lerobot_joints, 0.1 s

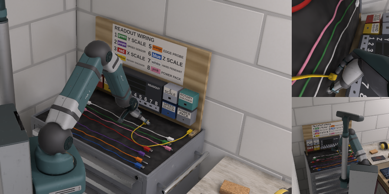R joints -37 44 105 -18 -67, 579 364 13, 69 -17 -70, 8 98 -16, 29, tips 15 -5 124, 20 39 114, 5 40 64. Torso joints 732. Base. Camera -255 -1235 1118, 41 78 -48, 90 -43 6
{"j1.pos": -37.3, "j2.pos": 43.9, "j3.pos": 105.4, "j4.pos": -18.3, "j5.pos": -67.2, "grip.pos": 31, "thumb_x.pos": 15.1, "thumb_y.pos": -4.7, "thumb_z.pos": 124.4, "index_x.pos": 19.8, "index_y.pos": 39.3, "index_z.pos": 114.3, "middle_x.pos": 5.0, "middle_y.pos": 40.0, "middle_z.pos": 63.9, "t1.pos": 732.3, "forward.pos": 0.0, "left.pos": 0.0, "turn_left.pos": 0.0}

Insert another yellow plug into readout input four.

{"j1.pos": -37.2, "j2.pos": 44.3, "j3.pos": 105.4, "j4.pos": -18.6, "j5.pos": -67.3, "grip.pos": 31, "thumb_x.pos": 14.9, "thumb_y.pos": -4.7, "thumb_z.pos": 124.3, "index_x.pos": 19.8, "index_y.pos": 38.8, "index_z.pos": 113.4, "middle_x.pos": 5.0, "middle_y.pos": 39.5, "middle_z.pos": 64.4, "t1.pos": 732.3, "forward.pos": 0.2, "left.pos": 0.0, "turn_left.pos": 0.0}
